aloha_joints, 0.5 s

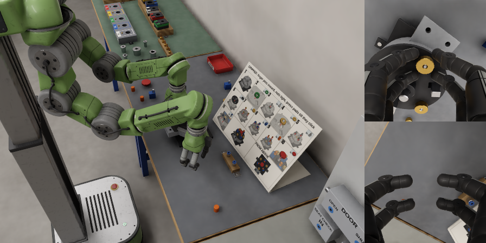R joints 30 -12 58 72 108 162 37, 425 -399 123, 0 0 -100, 76 65 0, 29, tips 18 -23 130, 18 23 131, -18 23 131, -18 -23 130. L joints -43 27 12 73 120 148 105, 450 -149 98, 0 0 -100, -53 85 0, 17, tips 19 16 147, 18 -17 147, -18 -17 147, -18 17 146. Torso joints 798. Base. Camera 135 -1057 1012, 25 67 -70, 94 -35 -1
[-0.754, 0.469, 0.216, 1.282, 2.088, 2.584, 1.834, 0.13, 0.019, 0.016, 0.147, 0.018, -0.017, 0.147, -0.018, -0.017, 0.147, -0.018, 0.017, 0.146, 0.528, -0.211, 1.004, 1.258, 1.882, 2.821, 0.647, 0.23, 0.018, -0.023, 0.130, 0.018, 0.023, 0.131, -0.018, 0.023, 0.131, -0.018, -0.023, 0.130, 0.798, 0.000, 0.000, 0.000]

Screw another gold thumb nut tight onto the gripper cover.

[-0.754, 0.507, 0.131, 1.339, 2.073, 2.601, 2.489, 0.00, 0.019, 0.006, 0.147, 0.018, -0.007, 0.147, -0.018, -0.008, 0.147, -0.018, 0.010, 0.146, 0.526, -0.211, 1.003, 1.257, 1.882, 2.821, 0.648, 0.23, 0.018, -0.023, 0.131, 0.018, 0.023, 0.131, -0.018, 0.023, 0.130, -0.018, -0.022, 0.131, 0.798, 0.000, 0.000, 0.000]
